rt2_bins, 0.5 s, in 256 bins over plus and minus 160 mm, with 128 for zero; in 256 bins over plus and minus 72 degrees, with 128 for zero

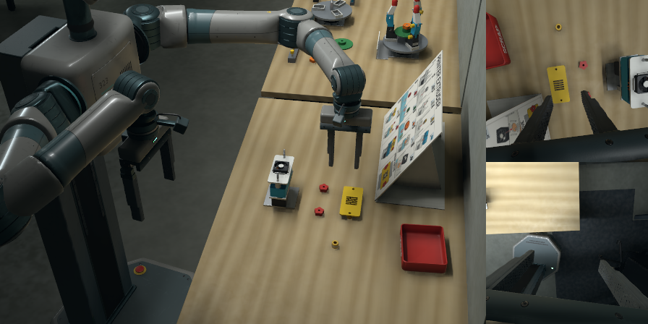R 396 -301 363, 0 0 -100, 0 -100 0, 128. L 678 191 155, 1 0 -100, -98 -19 -1, 56. Base. Camera 1051 -1222 1333, -34 70 -63, 92 40 -5

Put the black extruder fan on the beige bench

0 128 128 128 128 128 128 0 36 110 132 128 128 128 142 128 128 128
